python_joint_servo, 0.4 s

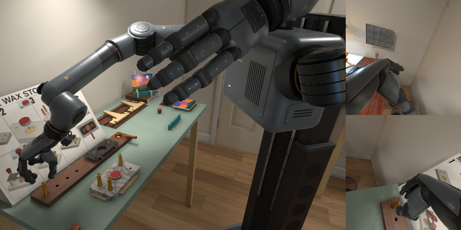R joints 87 32 -101 56 -105 42 -123, 714 -44 87, 0 0 -100, 100 0 0, 30, tips 17 23 123, 26 70 125, 6 70 124, -13 40 67. L joints 75 142 -36 143 -86 58 -58, 427 264 485, 71 -34 -61, -47 -88 -5, 96, tips 17 13 122, 29 -106 123, 6 -107 125, -18 -107 121. Torso joints 673. Base. Camera 506 568 563, -25 -86 -45, -96 27 3
right.servo_j([1.524, 0.552, -1.755, 0.969, -1.826, 0.739, -2.153])
right.gripper.move(0.030)
right.move_thumb(0.017, 0.023, 0.123)
right.move_index(0.026, 0.070, 0.125)
right.move_middle(0.006, 0.070, 0.124)
right.move_ring(-0.013, 0.040, 0.067)
left.servo_j([1.311, 2.485, -0.637, 2.493, -1.507, 1.006, -1.004])
left.gripper.move(0.096)
left.move_thumb(0.017, 0.013, 0.122)
left.move_index(0.029, -0.106, 0.123)
left.move_middle(0.006, -0.107, 0.125)
left.move_ring(-0.018, -0.107, 0.121)
torso.move(0.673)
base.move(0.000, 0.000, 0.000)

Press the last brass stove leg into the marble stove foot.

right.servo_j([1.506, 0.532, -1.761, 0.945, -1.840, 0.721, -2.144])
right.gripper.move(0.031)
left.move_index(0.029, -0.106, 0.124)
